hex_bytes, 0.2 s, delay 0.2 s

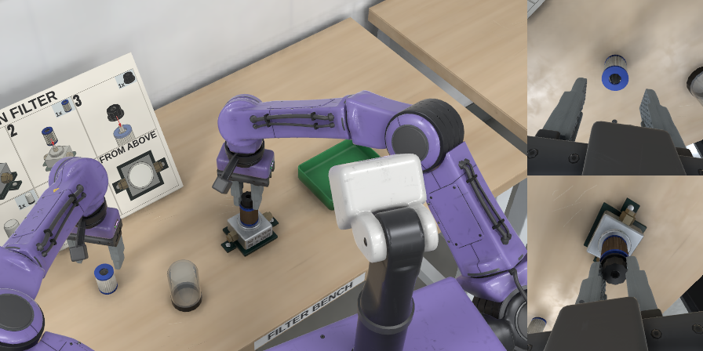R -50 1184 981, 0 100 0, 96 0 -26, 26. L -317 1202 864, 0 100 0, 98 1 -19, 62. Base. Camera 1300, -1 75 66, 100 2 0

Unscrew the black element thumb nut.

7FE8027F9817811656FFF80080080080080080057C800800800
